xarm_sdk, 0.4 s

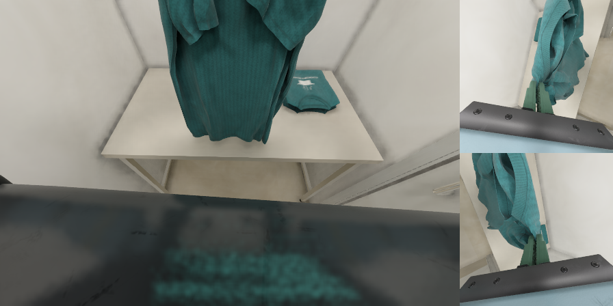R 537 -100 1427, 64 13 -76, 76 6 65, 4. L 522 113 1428, 63 -27 -73, -76 -5 -64, 5. Base. Camera 138 5 1374, 53 4 -85, 7 -100 0
right.set_servo_cartesian([537.3, -99.9, 1426.9, 139.7, -3.5, 97.3])
right.set_gripper_position(27)
left.set_servo_cartesian([521.6, 112.5, 1428.0, -138.5, -13.5, -98.1])
left.set_gripper_position(35)
base.move(0.0, 0.0, 0.0)

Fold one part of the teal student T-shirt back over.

right.set_servo_cartesian([539.6, -99.9, 1426.1, 139.7, -3.3, 97.5])
right.set_gripper_position(0)
left.set_servo_cartesian([523.9, 112.7, 1427.2, -138.6, -13.5, -98.1])
left.set_gripper_position(0)
base.move(-61.8, -5.2, 2.7)
